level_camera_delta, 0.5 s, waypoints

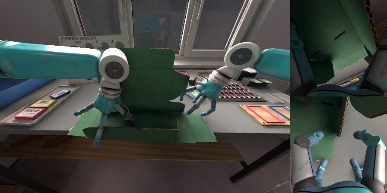R 197 264 308, -34 94 10, 56 11 82, 85, tips 0 -49 123, 49 0 123, 0 49 123, -49 0 123. L -147 276 243, -33 94 -1, 7 1 -100, 126, tips 0 101 104, 101 0 103, 0 -100 105, -94 0 110. Base. Head 0 35. Camera 1043, 0 57 82, 100 0 0

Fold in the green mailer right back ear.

R470500450489509495508t500495500i506500500m500504500r495500500 L500506498498501503500t500500501i497501503m500497497r498500498 B500500500 E502500
